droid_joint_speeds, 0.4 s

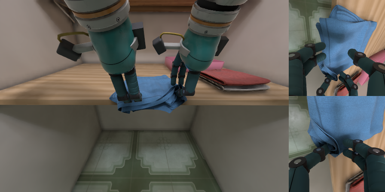R joints 102 55 -79 133 55 -88 101, 452 -86 843, 47 2 -88, 88 2 47, 22, tips 0 -20 146, 12 19 147, -12 19 147. L joints 108 47 -85 140 -134 94 124, 418 39 860, 59 -10 -80, 81 11 58, 42, tips 0 30 145, 12 -29 146, -12 -29 146. Torso joints 397. Base. Head 2 28. Camera 188 3 950, 88 3 -47, 3 -100 0

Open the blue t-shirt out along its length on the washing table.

[-0.01, 0.00, 0.02, -0.08, 0.08, 0.05, -0.08, 0.95, 0.000, 0.011, 0.000, 0.000, -0.011, 0.000, 0.000, -0.011, 0.000, 0.00, 0.00, 0.00, 0.00, 0.00, 0.00, 0.00, 0.67, 0.000, 0.000, 0.000, 0.000, 0.000, 0.000, 0.000, 0.000, 0.000, 0.000, 0.000, 0.000, 0.000, 0.00, 0.00]
